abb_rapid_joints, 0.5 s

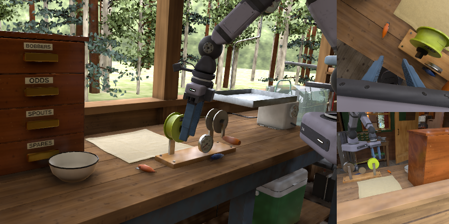R joints 16 23 115 -2 32 6, 471 -122 135, 17 -7 -98, -34 -94 0, 57. Torso joints 889. Camera 484 834 398, 5 -98 -20, -100 -7 6
MoveAbsJ [15.9,23.2,114.6,-1.8,31.6,5.6], vmax, fine, tool0;
g_MoveTo 56.9;
Set_torso [889.4];

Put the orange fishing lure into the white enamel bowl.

MoveAbsJ [9.9,42.3,95.6,-8.1,28.6,22.6], vmax, fine, tool0;
g_MoveTo 49.9;
